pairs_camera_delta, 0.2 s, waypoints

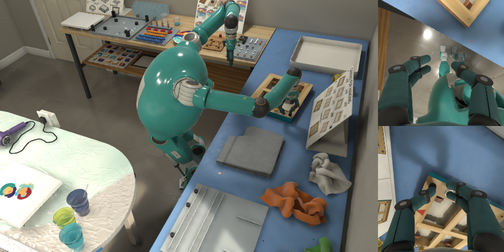R 532 -82 1766, 6 74 67, -100 0 9, 20, tips 0 -19 146, 12 18 147, -12 18 146. L 235 -365 1841, 7 74 67, -2 68 -74, 40, tips 0 29 146, 12 -28 147, -12 -28 147. Base. Camera 2027, -7 -74 -67

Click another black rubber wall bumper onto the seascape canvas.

R: position x=+0 y=+3 z=+3 rotation rx=-0.2 ry=-0.2 rz=-0.3 grip=+1 thumb thumb_x=+0 thumb_y=+0 thumb_z=+0 index index_x=+0 index_y=+0 index_z=+0 middle middle_x=+0 middle_y=+1 middle_z=+0 | L: position x=+0 y=+0 z=+0 grip=+1 thumb thumb_x=+0 thumb_y=+0 thumb_z=+0 index index_x=+0 index_y=+0 index_z=+0 middle middle_x=+0 middle_y=+0 middle_z=+0 | base forward=+0 left=+0 turn_left=+0.0
